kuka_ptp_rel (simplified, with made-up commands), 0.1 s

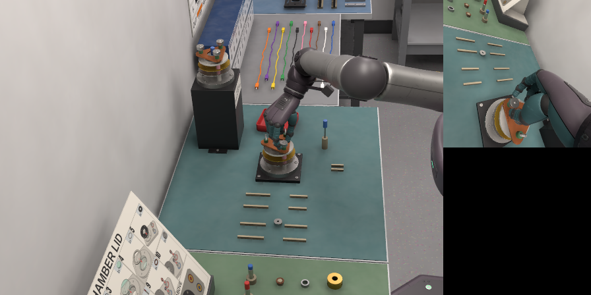R joints -31 66 -71 100 102 86 -121, 552 -24 124, 0 0 -100, 62 79 0, 13, tips 11 27 125, 20 66 125, 7 45 69, -10 42 62, -21 41 56. Torso joints 753. Base. Camera 308 1378 1180, 23 -77 -60, -97 -23 -8

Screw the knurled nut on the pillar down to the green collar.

PTP_REL {A1 0.02, A2 0.02, A3 0.01, A4 -0.05, A5 -0.01, A6 0.00, A7 0.03}
GRIP(3.9)
SET_thumb({thumb_x -0.7, thumb_y 2.0, thumb_z 0.1})
SET_index({index_x 1.8, index_y -2.0, index_z 0.1})
